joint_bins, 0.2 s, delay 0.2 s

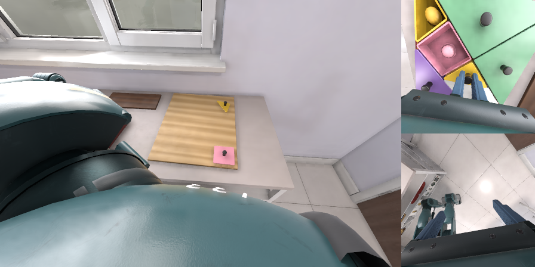R joints 50 91 -20 125 -71 114 -142, 287 -385 310, 0 0 -100, 0 -100 0, 110. L joints 85 124 -108 88 -87 68 -98, 103 683 66, 0 1 -100, 88 48 0, 16. Torso joints 341. Base. Head 40 50. Camera 88 50 525, 49 41 -77, 64 -77 0

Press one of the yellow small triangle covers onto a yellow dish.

128 128 128 128 128 128 128 255 128 127 127 127 128 127 127 0 128 128 128 128 128 128
